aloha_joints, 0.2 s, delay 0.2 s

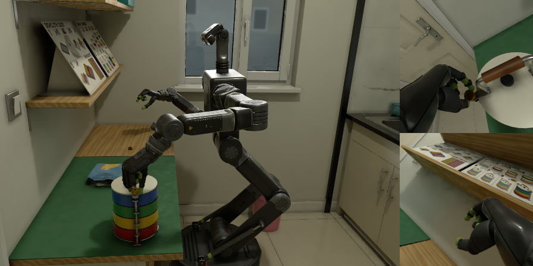R joints -5 29 34 121 100 -55 -48, 421 -318 240, 67 47 -57, 47 33 82, 26, tips 15 18 124, 15 75 125, 7 43 74, -10 40 66, -22 39 59. L joints 72 99 -71 82 95 -51 -2, 385 671 204, 0 0 -100, -96 -26 0, 2, tips 3 -35 125, 28 -59 126, 7 -44 70, -10 -41 62, -22 -40 56. Torso joints 271. Base. Camera 305 1635 700, -11 -94 -31, -99 11 3
[1.248, 1.733, -1.237, 1.426, 1.661, -0.890, -0.041, 0.02, 0.003, -0.035, 0.125, 0.028, -0.059, 0.126, 0.007, -0.044, 0.070, -0.010, -0.041, 0.062, -0.022, -0.040, 0.056, -0.091, 0.500, 0.598, 2.106, 1.741, -0.961, -0.838, 0.27, 0.015, 0.018, 0.124, 0.015, 0.075, 0.125, 0.007, 0.043, 0.074, -0.010, 0.040, 0.066, -0.022, 0.039, 0.059, 0.271, 0.000, 0.000, 0.000]

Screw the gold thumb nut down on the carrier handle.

[1.248, 1.733, -1.239, 1.426, 1.664, -0.888, -0.044, 0.09, 0.001, -0.029, 0.125, 0.029, -0.065, 0.126, 0.007, -0.044, 0.070, -0.010, -0.041, 0.062, -0.021, -0.041, 0.056, -0.091, 0.500, 0.598, 2.106, 1.741, -0.961, -0.838, 0.27, 0.015, 0.019, 0.124, 0.015, 0.075, 0.125, 0.007, 0.043, 0.074, -0.010, 0.040, 0.066, -0.021, 0.039, 0.059, 0.271, 0.000, 0.000, 0.000]
